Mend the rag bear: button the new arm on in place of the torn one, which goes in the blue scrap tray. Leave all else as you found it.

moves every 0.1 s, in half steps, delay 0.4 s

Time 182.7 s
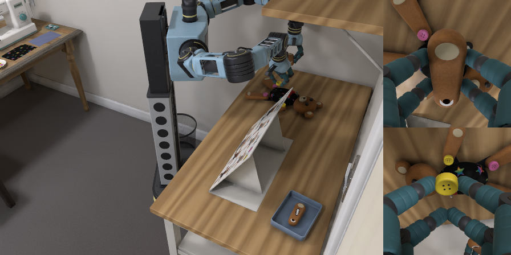C540 R585710567524595521431501572017t519483630i519516630m481506627r481494626e530646494 L608714617497600500598503483028t519522630i519478631m481479631r481521630e563654680

L498502501
L507510500500504500500
L515516498500508500500
L524524497500512500500
L527532495500514500500
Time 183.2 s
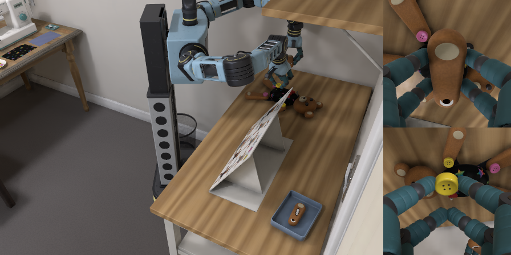C540 R585711567524595521431501572017t519483630i519516630m481506627r481494626e530647494 L608715617497600500598503483028t519522630i519478631m481479631r481521630e563655680

L532540495499516498500
L532544495499516498500
L532548495499514498500
L529552494499512498500
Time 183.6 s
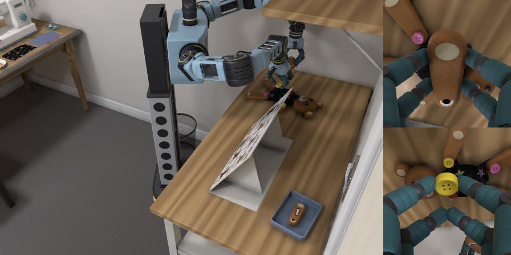C540 R585711567524595521431501572017t519483630i519516630m481506627r481494626e530647494 L611718616497600500597503478028t519522630i519478631m481479631r481521630e564657677

L525554495499510498500
L520556495499508498500
L516556495
L511554496
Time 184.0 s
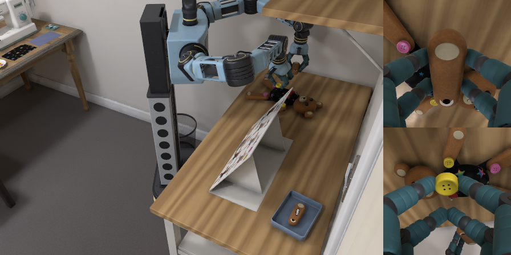C540 R585711567524595521431501572017t519483630i519516630m481506627r481494626e530647494 L617726615496600500595504468028t519522630i519478631m481479631r481521630e566663672

L508552498
L506546499
L503540498
L502534499
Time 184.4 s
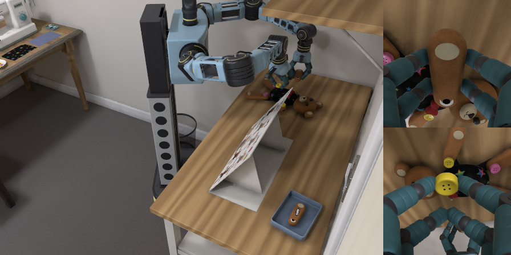C540 R585711567524595521431501572017t519483630i519516630m481506627r481494626e530647494 L621736614496600500593503464028t519522630i519478631m481479631r481521630e567669667

L500520500
L498508501
hold
hold
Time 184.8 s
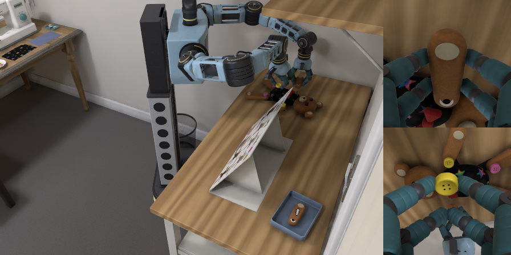C540 R585711567524595521431501572017t519483630i519516630m481506627r481494626e530647494 L623745614497600500593503464028t519522630i519478631m481479631r481521630e567673665

hold
hold
hold
L498500504
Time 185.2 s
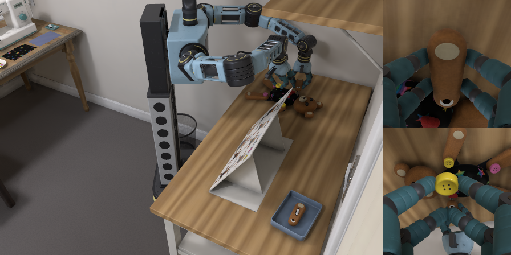C540 R585711567524595521431501572017t519483630i519516630m481506627r481494626e530647494 L623747613497600500593503464028t519522630i519478631m481479631r481521630e567673665

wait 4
L498500501
L496502500
L496502500
L496502500
hold
L497502499
hold
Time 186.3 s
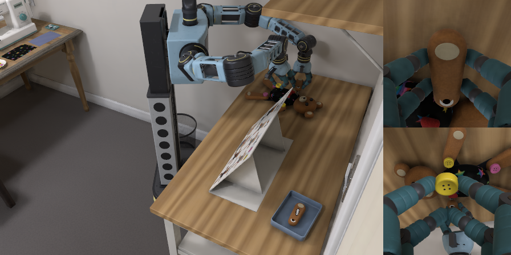C540 R585711567524595521431501572017t519483630i519516630m481506627r481494626e530647494 L623747614497600500593503464028t519522630i519478631m481479631r481521630e567674665

hold
hold
L498500501
hold
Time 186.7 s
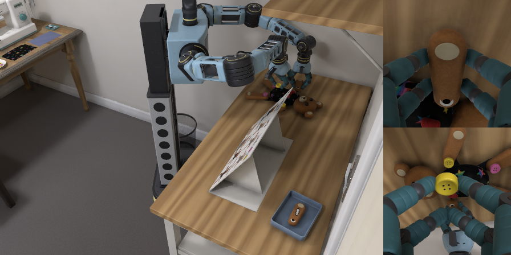C540 R585711567524595521431501572017t519483630i519516630m481506627r481494626e530647494 L623748613497600500593503464028t519522630i519478631m481479631r481521630e567674665

L497502499
L497502499
hold
L498502501
hold
Ri501479490 L497502502
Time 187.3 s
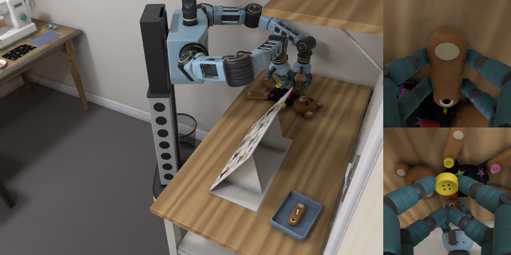C540 R585711567524595521431501572017t519483630i519516630m481506627r481494626e530647494 L623748613497600500593503464028t519522630i519478631m481479631r481521630e567674664

L497504502
L497506502
L498506501
L498506501
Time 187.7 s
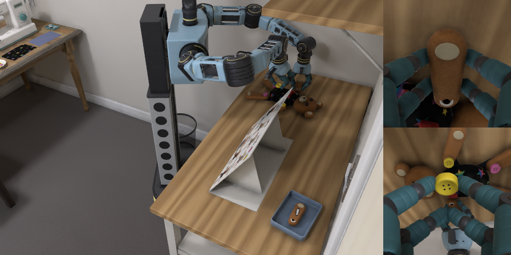C540 R585711567524595521431501572017t519483630i519516630m481506627r481494626e530647494 L623749613497600500593503464028t519522630i519478631m481479631r481521630e567675664

L498506501
L497506502
hold
hold
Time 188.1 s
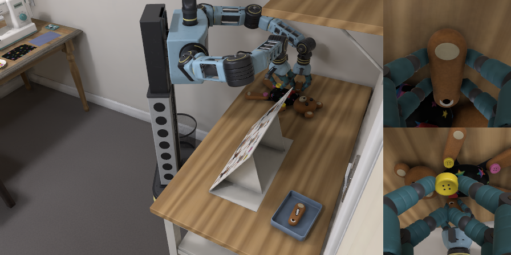C540 R585711567524595521431501572017t519483630i519516630m481506627r481494626e530647494 L623750613497600500593503464028t519522630i519478631m481479631r481521630e567675664

Ri501479490
Ri501479490
Ri501479490
Ri501479490
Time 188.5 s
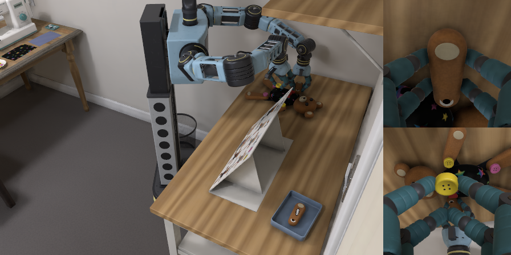C540 R585711567524595521431501572017t519483630i519516630m481506627r481494626e530647494 L623751613497600500593503464028t519522630i519478631m481479631r481521630e567676664

Ri501479490 L498500501
Ri501479490 L498502501
Ri501479490 L497504502
Ri501479490 L498506504
Ri501479490 L498506504
Ri501479490 L499506503
Ri501479490 L499508503
Ri502479490 L498508501
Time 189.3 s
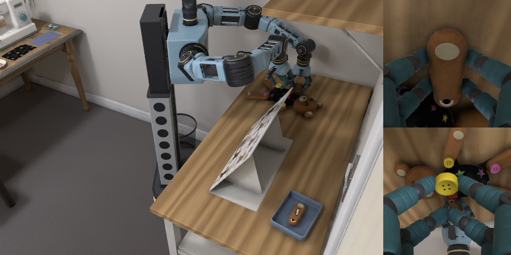C540 R585711567524595521431501572017t519483630i519516630m481506627r481494626e530647494 L623752613497600500593503464028t519522630i519478631m481479631r481521630e567676663

Ri502479490 L499508503
Ri502479490 L499508503
Ri502479490 L498506504i500532484
Ri502479490 L498506504
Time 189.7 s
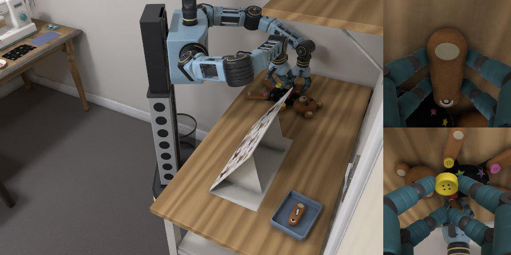C540 R585711567524595521431501572017t519483630i519516630m481506627r481494626e530647494 L623753613497600500593503464028t519522630i519478631m481479631r481521630e567677663

Ri502479491
Ri502479491
Ri502479490
Ri502479490
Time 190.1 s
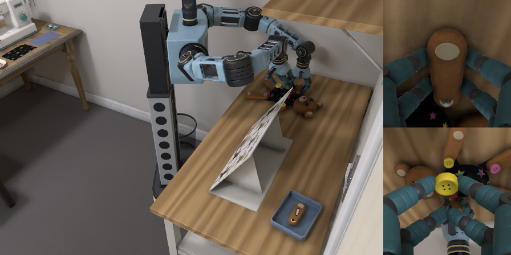C540 R585711567524595521431501572017t519483630i519516630m481506627r481494626e530647494 L623755613497600500593503464028t519522630i519478631m481479631r481521630e567678663

Ri502479490
Ri502479490 Lt500486495i500525489m500522491r500479492
Ri502479490 Lt500495499i500509498m500508498r500493498
Ri502479491 Lt500501500i500499500m500499500r500501500
Ri502479491 Lt500503500i500497500m500497500r500503500
Ri502479490 Lt500505500i500495500m500495500r500505500
Ri502479490 Lt500512500i500489500m500487500r500513500
Ri502479490 Lt500510500m500489500r500511500
Ri502479490 Lt500506500i500493500m500493500
Ri502479491
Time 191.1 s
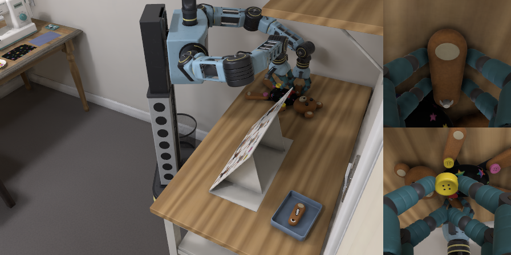C540 R585711567524595521431501572017t519483630i519516630m481506627r481494626e530647494 L623755613497600500593503464033t519525630i519475631m481476631r481524630e567678663

Ri502479491 Lt500500501i500499500
Ri502479490 Lr500500501
Ri502479490
Ri502479490
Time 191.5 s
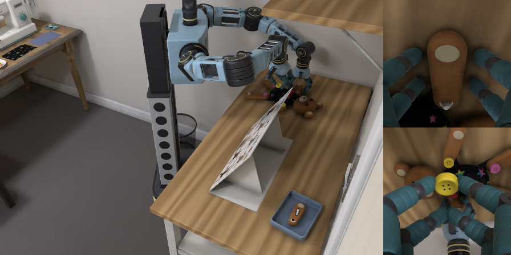C540 R585711567524595521431501572017t519483630i519516630m481506627r481494626e530647494 L623755613497600500593503464053t519535630i519465631m481466631r481534630e567678663

Ri502479491
Ri502479491
Ri502479490
Ri502479490 L498496501
Ri502479490 L498488501
Ri502479491 L497478499
Ri502479491 L496470500
Ri502479490 L497464502
Ri502479490 L498460504
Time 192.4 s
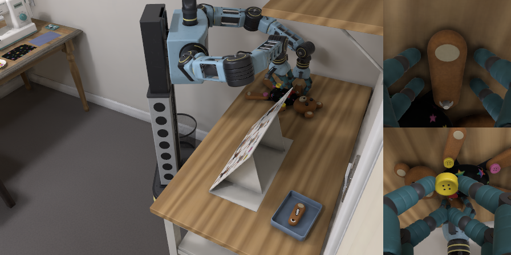C540 R585711567524595521431501572017t519483630i519516630m481506627r481494626e530647494 L623755613497600500593503464053t519535631i519465631m481466631r481535631e567677663

Ri502479490 L497458502
Ri502479491 L496460500
Ri502479491 L491460501501500497500
R508500505i502479491 L479462503500498493500
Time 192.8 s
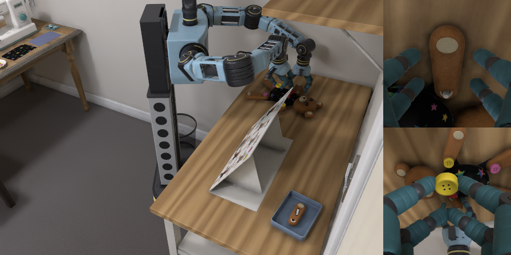C540 R585711567524595521431501572017t519483630i519516630m481506627r481494626e530647494 L623749613497600500593503464053t519535631i519465631m481466631r481534631e567674664

R517502509i502479490 L466460506499496487500
R527502514i502479490 L452464510496494481500
R533502517i502479490 L442468508495492475500
R537502520i502479491 L437474507495492473500e482458564
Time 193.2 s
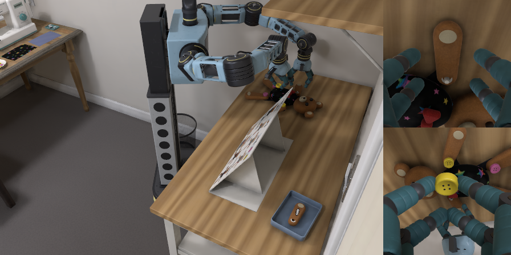C540 R586711567524595521431501572017t519483630i519516630m481506627r481494626e530647494 L622742613498600500593502465053t519535631i519465631m481466631r481534631e567670667

R538506522i502479491 L432480503494492471500e480458553
R542508524i502479491 L436488498494492474500e482466541
R546510526i502479490 L440494493494492474500e487480529
R548514530499498498500i502479490 L444498491495492475500e491486517
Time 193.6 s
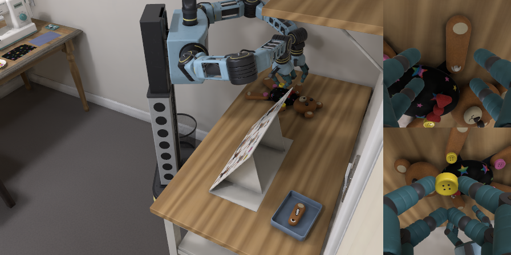C540 R591712569523595521431501572017t519483630i519516630m481506627r481494626e535647498 L615736614512599499594488468053t519535631i519465631m481466631r481534631e564663680

R547516533i502479490 L446500488492494475500
R544516535i502479491 L450502486492494475500
R542518536i502479491 L453504484493494476500
R540518537i502479490 L456504484491494477500
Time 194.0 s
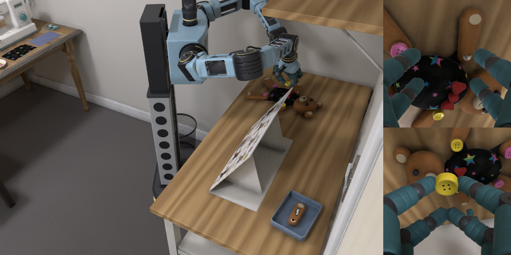C540 R599713574523595521431501572017t519483630i519516630m481506627r481494626e541648505 L605734613530595496592470474053t519535631i519465631m481466631r481534631e562658686

R538522538i502479490 L460506484492494479500
R534522538i502479491 L467506487493496481500
R531522540i502479491 L472504488494496485500
R528524544i502479490 L482502492
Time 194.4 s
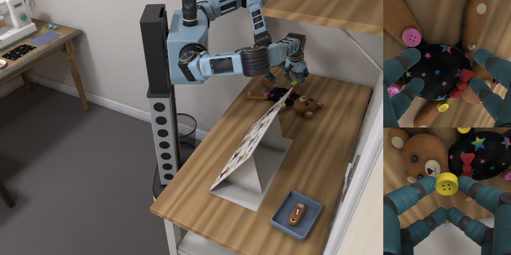C540 R607717580523595521430501572017t519483630i519516630m481506627r481494626e548650513 L597734610545589494587455479053t519535631i519465631m481466631r481534631e561657686

R526526548i503479490
R522530552i503479490
R517532557i503479491
R516532558i503479491
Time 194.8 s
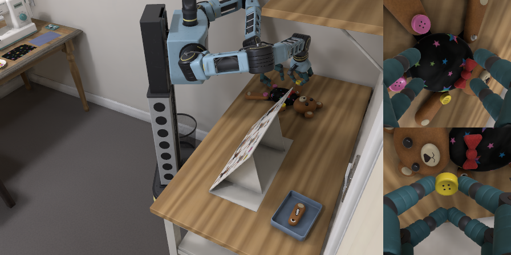C540 R614721587523595521430501572017t519483630i519516630m481506627r481494626e553653522 L592734608555583491582444484053t519535631i519465631m481466631r481534631e562658684

R513534557i503479491
R512534551i503479490
R507536543i503479490
R504534530i503479490
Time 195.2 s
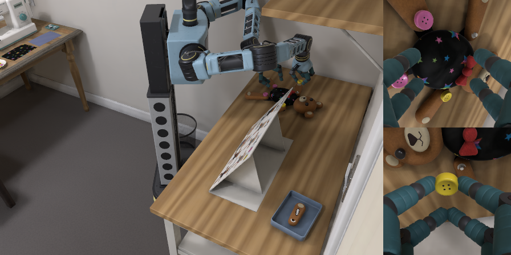C540 R618727596523595521430501572017t519483630i519516630m481506627r481494626e557657532 L591735608555583491581444484053t519535631i519465631m481466631r481534631e563658683

R501534521i503479491
R500532512502500499500i503479491
R499530505i503479491
R498530501i503479490
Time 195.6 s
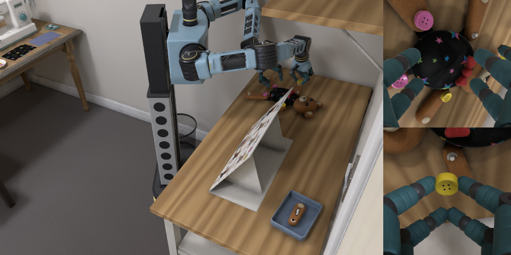C540 R620733605523595521430501572017t519483630i519516630m481506627r481494626e559662540 L591735608555583491581444484053t519535631i519465631m481466631r481534631e563658683

R497526499i503479490
R497516499i503479490
Ri503479491
Ri503479491
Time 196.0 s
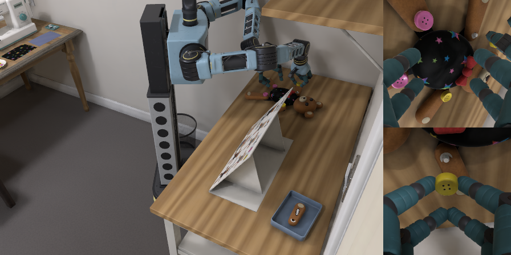C540 R621739608523595521430501572017t519483630i519516630m481506627r481494626e560665542 L591735608555583491581444484053t519535631i519465631m481466631r481534631e563658683

R497500499i503479491
Ri503479490
Ri503479490
Ri503479491
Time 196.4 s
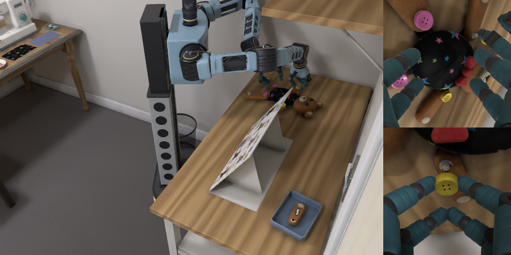C540 R621742608523595521430501572017t519483630i519516630m481506627r481494626e560666542 L591735608555583491581444484053t519535631i519465631m481466631r481534631e563658683

R497498499i503479491
Ri503479491
Ri503479490
Ri503479490
Ri503479491
Ri503479491
Ri503479491
Rt499513495i503479490
R499502498i503479490
R499506498i503479491
R499510498i503479491
R497512499i503479491
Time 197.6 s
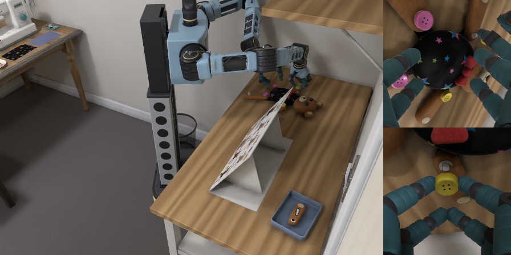C540 R621742608524595521430501572017t519483630i519516630m481506627r481494626e560666542 L591735608555583491581444484053t519535631i519465631m481466631r481534631e563658683

R497512499i503479490
R497510499i503479490
R497510499i503479491
R497508499i503479491
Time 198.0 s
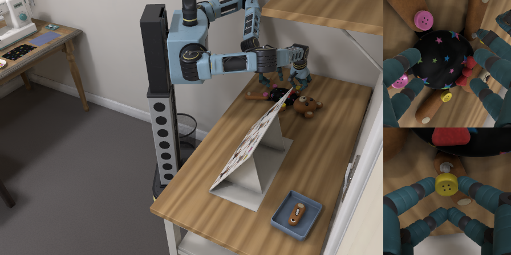C540 R621743607523595521430501572017t518483630i519516630m481506627r481494626e560667542 L591735608555583491581444484053t519535631i519465631m481466631r481534631e563658683

R497506499i503479491
R497504499i502479491
R497504499t501513495i502479491
R497504499i502479491
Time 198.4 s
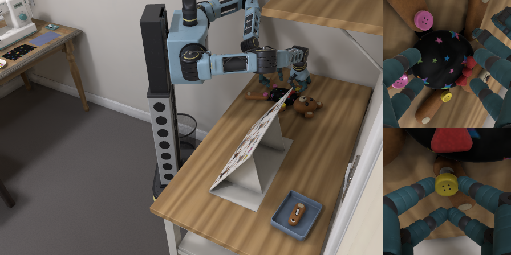C540 R621745607523595521430501572017t518483630i519516630m481506627r481494626e560668542 L591735608555583491581444484053t519535631i519465631m481466631r481534631e563658683

R497504499i502479491
Ri502479491
R497502499i502479491e500496507
R497502499i502479491e501500506
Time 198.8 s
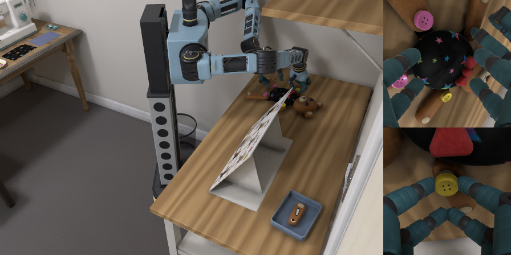C540 R621747607523595521430501572017t518483630i519516630m481506627r481494626e560669543 L591735608555583491581444484053t519535631i519465631m481466631r481534631e563658683

R499502498i502479491e500502504
R499502498i502479491
Ri502479491
Ri502479491
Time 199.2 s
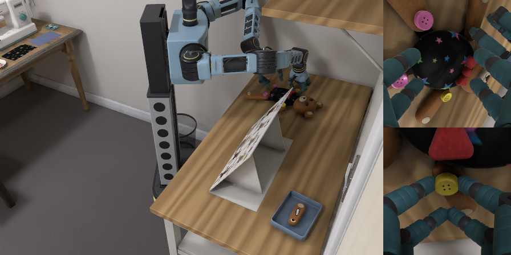C540 R621748607523595521430501572017t519483630i519516630m481506627r481494626e560669543 L591735608555583491581444484053t519535631i519465631m481466631r481534631e562658683

Ri502479490
Ri502479490
Ri502479491
Ri502479491
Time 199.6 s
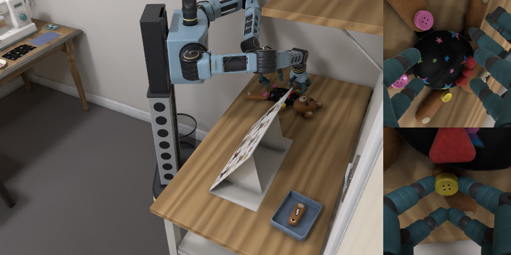C540 R621748607523595521430501572017t519483630i519516630m481506627r481494626e560669543 L591735608555583491581444484053t519535631i519465631m481466631r481534631e563658683

R497500499i502479491
R497502499i502479491
Ri502479491
R497504499i502479491
Ri502479491
R497506499i502479491 L499500498
Ri502479490
R498508501i502479490
Ri502479490
Rt500514495i502479490m500491495r500509495
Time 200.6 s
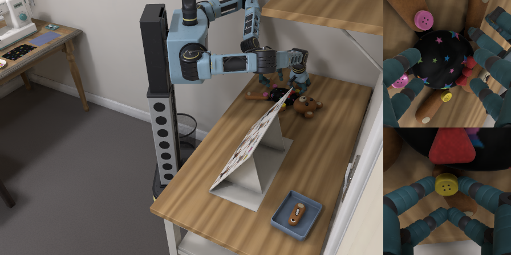C540 R621748607524595521430501572017t518483630i519516630m481506627r481494626e560669543 L591735608555583491581444484053t519535631i519465631m481466631r481534631e563658683

Ri502478490m500490495r500510495
Rt500515495i502477490
Ri502477489
Ri502477490
Ri502478490
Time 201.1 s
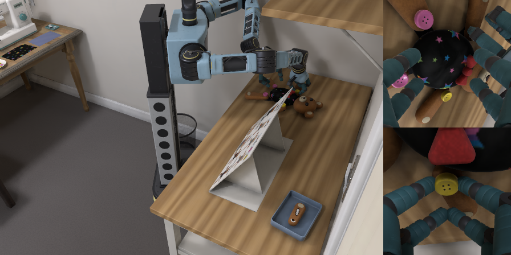C540 R621748607523595521430501572017t518483630i519516630m481506627r481494626e560669544 L591735607555583491581444484053t519535631i519465631m481466631r481534631e563658683

Ri502478490
R498504501t500514495i502478490
R498502501i502478490
Ri502478490r500509495
R498500501i502478490
Ri502478490
R498498501i502478490
Ri502478490
R498496501i502478490
Ri502478490m500491495
R497496499i502479490
Ri502479490
Ri501479490
Ri501479490
